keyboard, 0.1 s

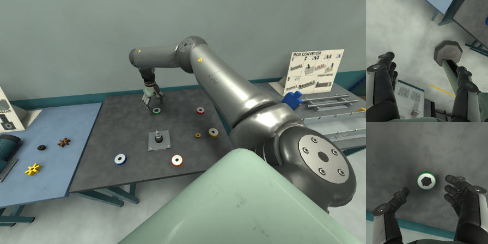R -177 527 585, 1 100 -1, -81 0 -59, 75, tips 0 -47 145, 23 46 146, 0 46 146, -23 46 146. L -528 249 -104, 0 100 0, 81 0 59, 126, tips 0 76 145, 23 -74 147, 0 -74 147, -23 -74 147. Base. Head -36 50. Camera 603, 0 77 64, 100 0 0

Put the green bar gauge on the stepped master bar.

R> d1 f1 w1
